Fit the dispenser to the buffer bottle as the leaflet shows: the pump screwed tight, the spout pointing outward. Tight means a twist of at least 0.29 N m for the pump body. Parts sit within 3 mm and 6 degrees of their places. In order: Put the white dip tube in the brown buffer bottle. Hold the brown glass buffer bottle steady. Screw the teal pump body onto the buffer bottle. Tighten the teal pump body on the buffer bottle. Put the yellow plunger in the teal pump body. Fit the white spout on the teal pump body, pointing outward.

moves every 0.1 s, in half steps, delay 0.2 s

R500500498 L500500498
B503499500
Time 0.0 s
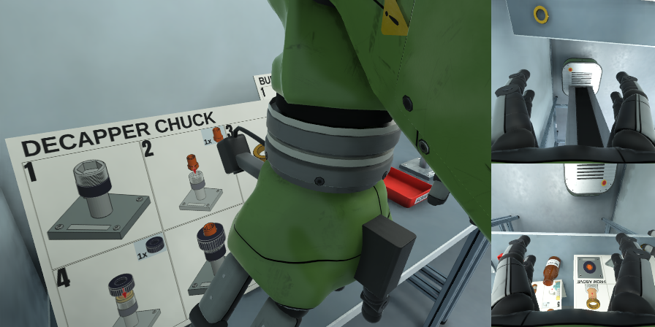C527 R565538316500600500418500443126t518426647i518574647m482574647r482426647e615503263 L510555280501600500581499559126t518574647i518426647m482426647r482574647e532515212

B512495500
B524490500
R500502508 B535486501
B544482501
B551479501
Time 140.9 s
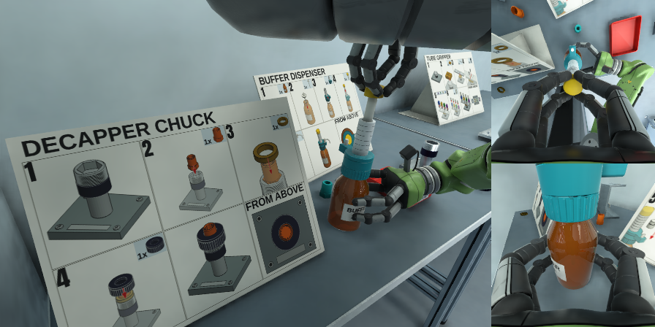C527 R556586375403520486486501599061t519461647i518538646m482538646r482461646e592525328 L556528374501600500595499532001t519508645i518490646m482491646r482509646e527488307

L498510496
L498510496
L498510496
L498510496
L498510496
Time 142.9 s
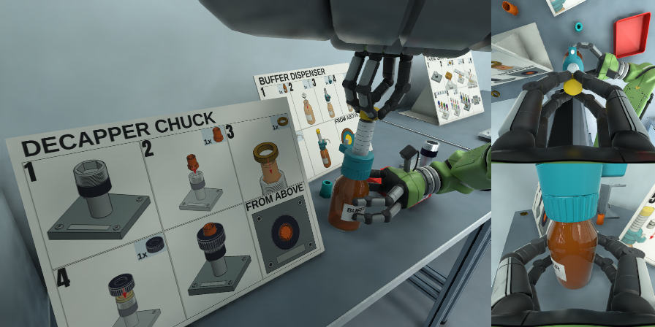C527 R556586375403520486486501599061t519461647i518538646m482538646r482461646e592525328 L556538374501600500595499532001t519507645i518490646m482491646r482509646e527494306

L500504496
L498504498
L498504498
L498504496
L498506496
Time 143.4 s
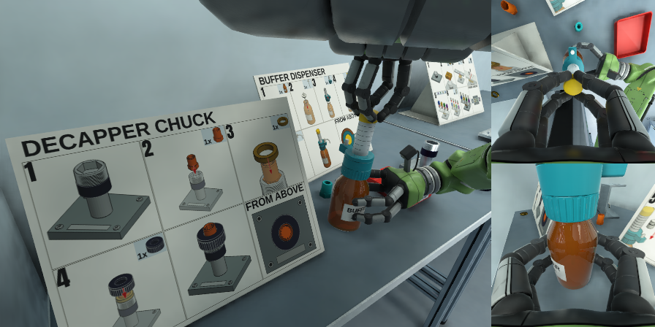C527 R556586375403520486486501599061t519461647i518538646m482538646r482461646e592525328 L556539374501600500595499532001t519507645i518490646m482491646r482509646e527495306

L498508496
L498498496
hold
L500498498
hold
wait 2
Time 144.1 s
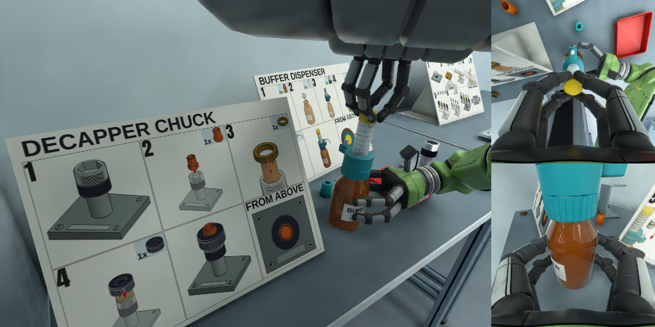C527 R556586375403520486486501599061t519461647i518538646m482538646r482461646e592525328 L556539374501600500595499532001t519507645i518490646m482492646r482509646e527495306

L498500496
hold
Rt499525494i501462488m501462488r501538488 L500502496
Ri501462488m501462488r501538488
Ri501462488m501462488r501538488
Ri501462488m501462489r501538489
Ri501462488m501462489r501538489
hold
L500498498
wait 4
L498500496t499501501i500506499m500505499r500493498
Lt499533508i500472507m500471507r500528507
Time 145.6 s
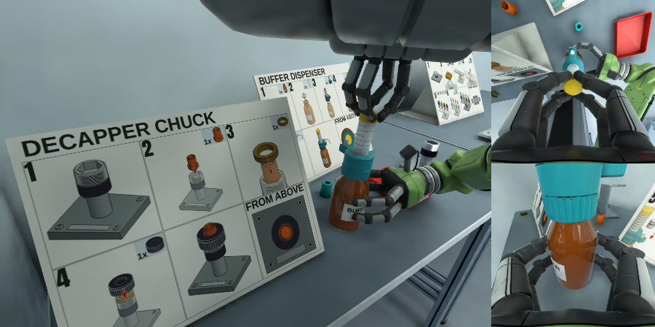C527 R556586375403520486486501599061t518461647i518538646m482538646r482461646e592525328 L556539374501600500595499532001t519507645i518490646m482492646r482509646e527495306

Lt499555505i500444504m500445504r500552504
Lt499553499i500440499m500438498r500560498
Lt500533494i500460493r500541493
Lt500518495m500482495
Li500494498
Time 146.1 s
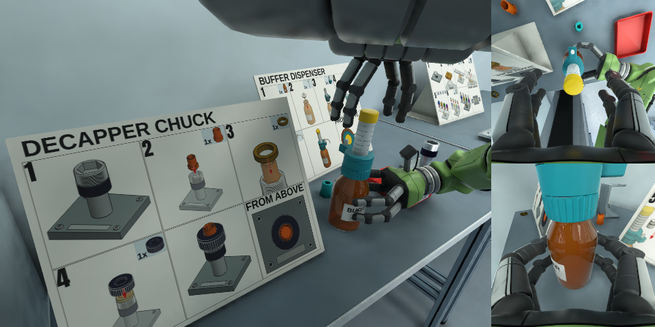C527 R556586375403520486486501599061t518461647i518538646m482538646r482461646e592525328 L556539373501600500595499532111t518563650i518436650m482436650r482561650e527495306

hold
Lr500501500
Lt500498500
hold
L500496498
L498472498
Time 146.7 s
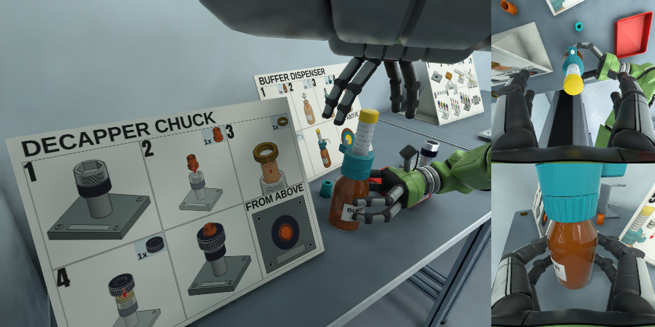C527 R556586375403520486486501599061t518461647i518538646m482538646r482461646e592525328 L556539373501600500595499532126t518575647i518426647m482426647r482574646e527495306

L496444496
L496450496
hold
L500496498
hold
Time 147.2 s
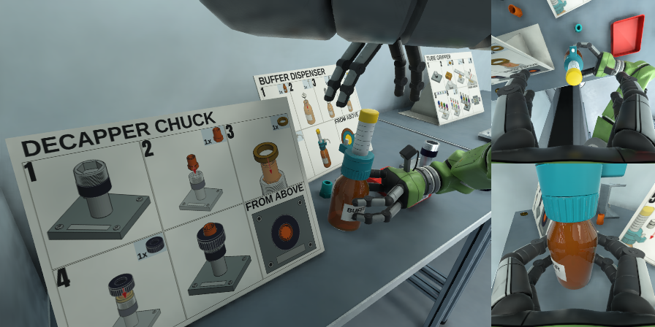C527 R556586375403520486486501599061t518461647i518538646m482538646r482461646e592525328 L555531373501600500595499532126t518574647i518426647m482426647r482574646e527490306

hold
L494482502498492500500
L488462507496484498500
L475452515496480498500
L463458518496478498500
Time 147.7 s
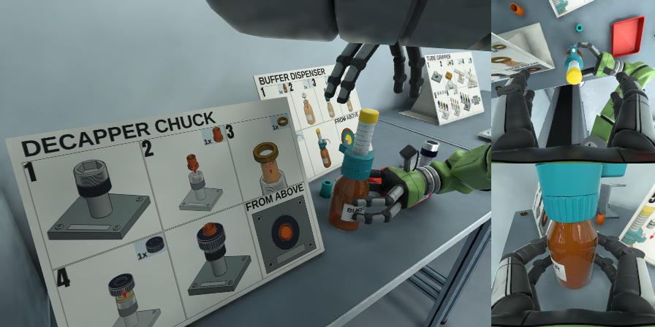C527 R556586375403520486486501599061t518461647i518538646m482538646r482461646e592525328 L555528374501600499594499535126t518574647i518426647m482426647r482574646e527489307

L449464521496478498500
L441468523496480498500
L433472523496480498500
L427474520496480498500
L419480518496480498500
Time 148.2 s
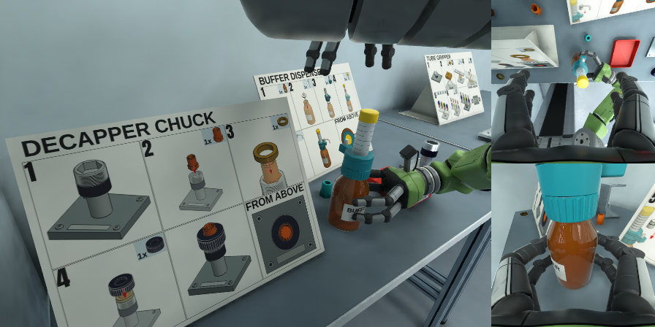C527 R556586375403520486486501599061t518461647i518538646m482538646r482461646e592525328 L542518381505600496584498554126t518574647i518426647m482426647r482574646e522479313

L413486518496480498500
L411492515498482498500
L409496513498482498500
L405500509496482498500
L404506507496482498500
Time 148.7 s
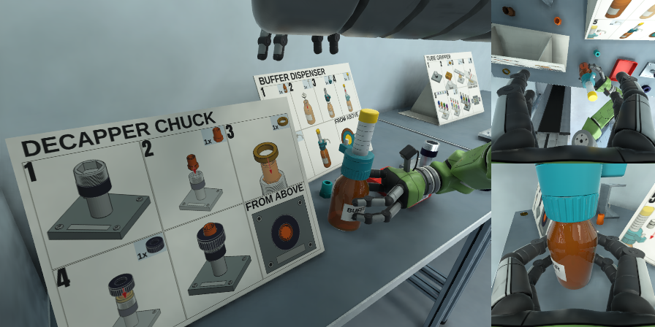C527 R556586375403520486486501599061t518461647i518538646m482538646r482461646e592525328 L522515385508599494575498567126t518574647i518426647m482426647r482574646e515475316

L402512505498482500500
L400516505498482500500
L400518503498482498500
L402524499498484498500
L406528493500484498500
